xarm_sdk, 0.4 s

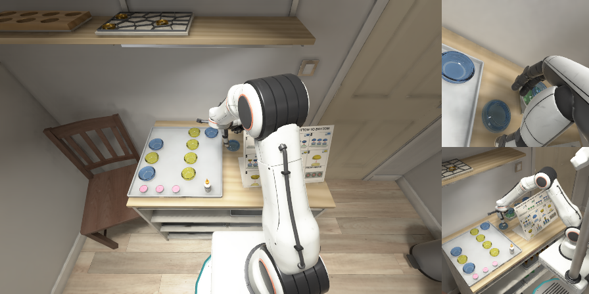R 694 99 100, 0 -12 -99, 93 -37 5, 98, tips 21 7 177, 33 126 178, 9 126 178, -14 57 94, -30 55 85. Base. Head 0 50. Camera 19 157 828, 64 0 -77, 0 -100 0
arm.set_servo_cartesian([694.1, 99.2, 100.3, 177.4, 6.6, 67.9])
arm.set_gripper_position(611)
arm.move_thumb(20.9, 7.0, 176.7)
arm.move_index(33.5, 126.3, 178.1)
arm.move_middle(8.8, 126.2, 178.0)
arm.move_ring(-13.9, 56.9, 93.9)
arm.move_little(-30.1, 55.5, 84.6)
base.move(0.0, 0.0, 0.0)
head.move(-0.1, 50.5)

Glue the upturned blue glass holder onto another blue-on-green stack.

arm.set_servo_cartesian([705.1, 83.5, 97.9, 178.3, 1.8, 53.9])
arm.move_thumb(21.0, 7.1, 176.7)
arm.move_index(33.7, 126.0, 178.1)
arm.move_middle(8.7, 126.0, 178.0)
arm.move_ring(-13.9, 57.2, 93.4)
arm.move_little(-29.9, 55.6, 84.6)
base.move(0.1, 0.0, 0.0)
